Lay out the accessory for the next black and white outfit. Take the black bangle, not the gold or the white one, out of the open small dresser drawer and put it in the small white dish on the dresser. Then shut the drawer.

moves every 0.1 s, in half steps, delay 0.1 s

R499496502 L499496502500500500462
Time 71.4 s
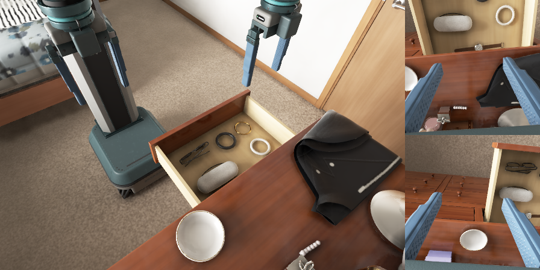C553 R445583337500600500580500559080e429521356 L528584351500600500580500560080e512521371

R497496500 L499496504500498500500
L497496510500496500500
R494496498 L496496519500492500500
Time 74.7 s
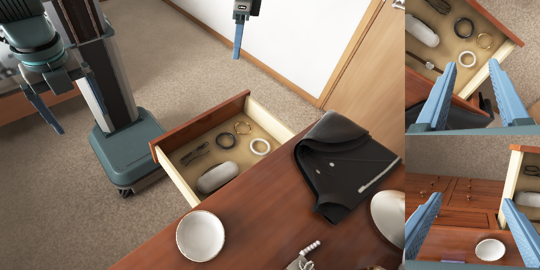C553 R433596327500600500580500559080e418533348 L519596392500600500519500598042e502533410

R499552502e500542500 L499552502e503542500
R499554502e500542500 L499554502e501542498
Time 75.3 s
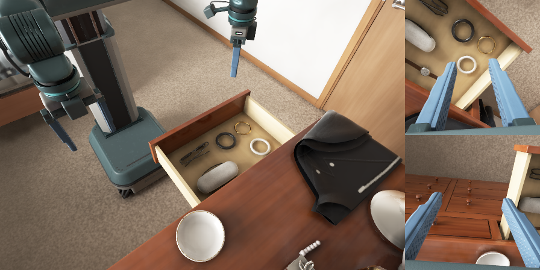C553 R433612327500600500580500559080e418551348 L519613392500600500519500598042e502551410

R499554502e500542500 L499554502e500542500
R499554502e500542500 L499554502e500542500
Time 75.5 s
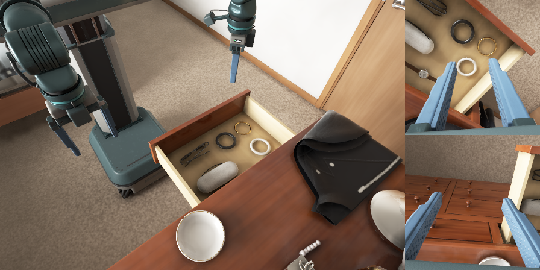C553 R433616327500600500580500559080e418553348 L519616392500600500519500598042e502553410

R499554502e500544500 L499554502e500544500
R499552502e500542500 L499552502e500542500
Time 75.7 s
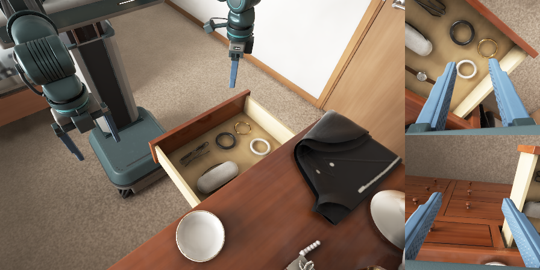C553 R433622327500600500580500559080e419561348 L519623392500600500519500598042e502561410

R499552502e500544500 L499552502e500544500
R499552502e500542500 L499552502e500542500
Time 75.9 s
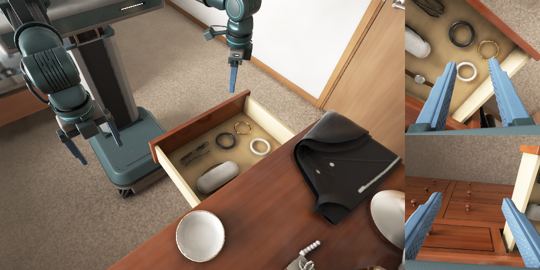C553 R433626327500600500580500559080e419563348 L519626392500600500519500598042e502563410

R499554502e500542500 L499554502e500542500
R499554502e500542500 L497554500e500542500
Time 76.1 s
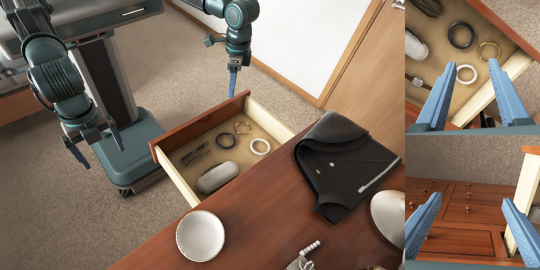C553 R433631327500600500580500559080e419568348 L519631392500600500519500598042e502568410

R499554502e500542500 L497554500e500542500
R497554500e500542500 L499554502e502542501
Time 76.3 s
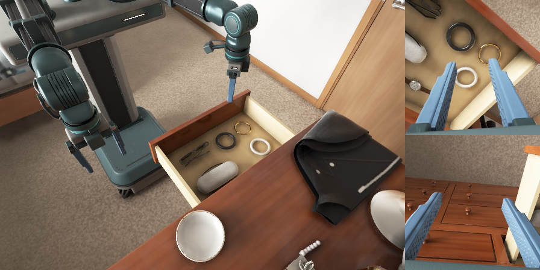C553 R433636327500600500580500559080e419573348 L519636392500600500519500598042e502573410

R499552502e500542500 L499552502e502542501
R499554502e500544500 L499554502e502544501
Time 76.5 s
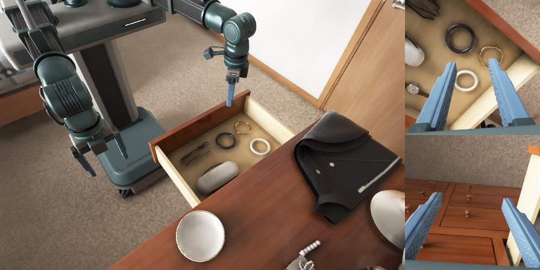C553 R433642327500600500580500559080e418581348 L519643392500600500519500598042e502581410

R499552502e500542500 L499552502e502542501
R499554502e500544500 L499554502e502544501
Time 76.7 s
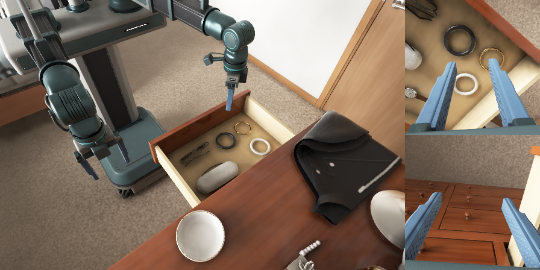C553 R433646327500600500580500559080e419583348 L519646392500600500519500598042e502583410

R499552502e500542500 L499552502e502542501
R499554502e500544500 L499554502e502544501
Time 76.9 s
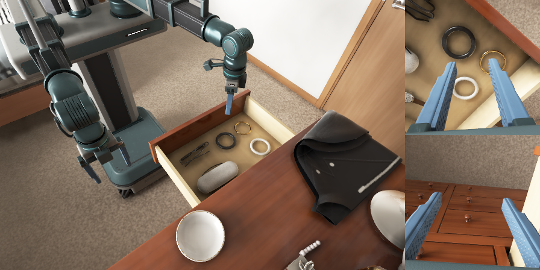C553 R433651327500600500580500559080e418588348 L519651392500600500519500598042e502588410

R499552502e500544500 L499552502e502544501
R499554502e500544500 L499554502e500544500
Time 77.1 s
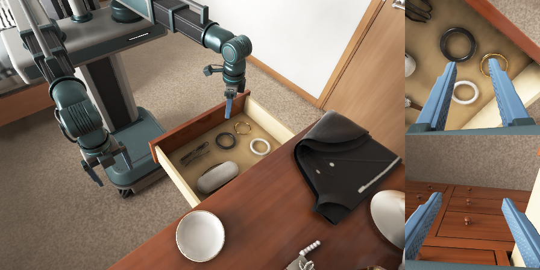C553 R433657328500600500580500559080e418596348 L519658392500600500519500598042e502596410

R499552502e500542500 L499552502e501542498
R499550502e500542500 L499550502e501542498
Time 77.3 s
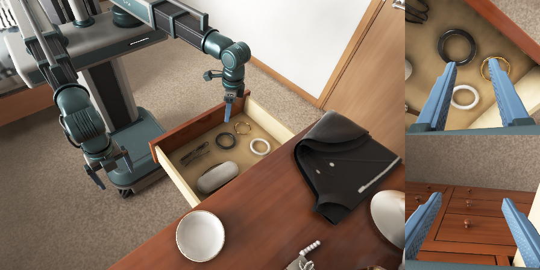C553 R433661328500600500580500559080e418598348 L519661392500600500519500598042e502598410

R499546502e500544500 L499546502e501544498
R500540500e500542500 L499540502e503542500
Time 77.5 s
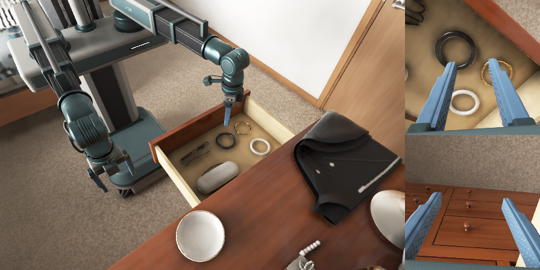C553 R433666328500600500580500559080e418603348 L519666392500600500519500598042e502603410

R500530500e500532500 L499530502e503532500
R499518502e500520500 L500518500e501520498
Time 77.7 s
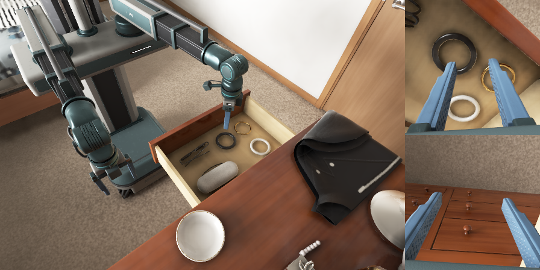C553 R433672327500600500580500559080e419610348 L519672392500600500519500598042e502610410

R499508502e499510502 L499506502e501510498
L499500502
